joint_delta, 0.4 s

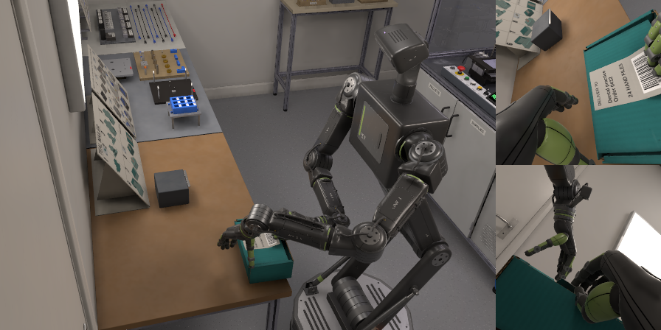R joints 23 2 -87 84 -78 -84 99, 422 96 74, 89 3 -45, 45 0 90, 0, tips 14 52 115, 21 66 126, 4 66 126, -13 66 122, -28 68 110. L joints 65 34 -68 74 82 -65 -41, 566 149 93, 5 15 -99, -31 94 13, 96, tips 15 12 123, 21 -105 125, 4 -106 125, -12 -107 122, -28 -104 102. Torso joints 473. Base. Camera 907 1225 1278, -25 -76 -60, -96 28 4

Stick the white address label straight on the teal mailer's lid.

R494485505443508505530543t503452510i500500500m499499499r500499500l500500500 L501497501492502499495499t500500500i500498499m501501500l500500500 T499 B500500500
